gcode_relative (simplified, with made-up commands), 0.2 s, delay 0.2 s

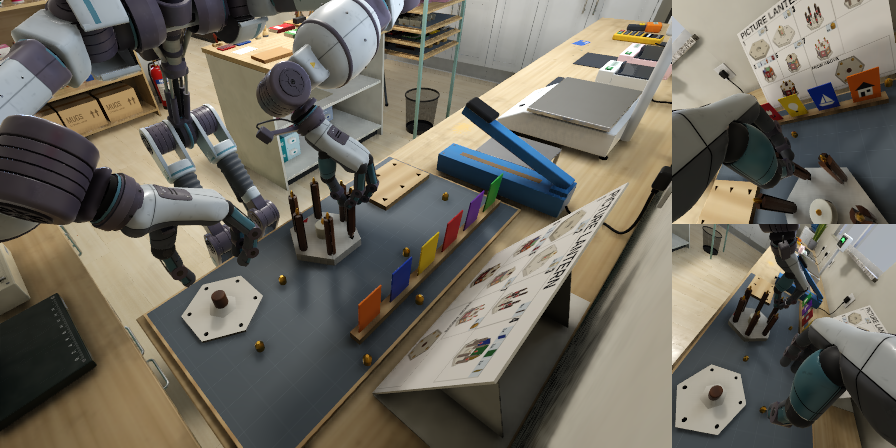R 742 -325 215, 0 0 -100, 17 99 0, 62, tips 21 17 153, 30 99 155, 5 99 155. L 723 -12 142, 1 3 -100, -89 -46 -3, 1, tips 23 -45 152, 30 -60 151, 6 -73 156. Base. Camera 1161 -437 610, -57 49 -66, 70 71 -7

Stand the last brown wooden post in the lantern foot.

T1 G91 G1 X0.0 Y0.0 Z0.0 A0.0 B0.0 C0.0 S62.0
T2 G91 G1 X-0.1 Y-0.9 Z0.0 A0.4 B0.2 C0.3 S0.0
T2 M100 (thumb) -1.2 1.1 0.1
T2 M100 (middle) 0.0 0.3 -1.6
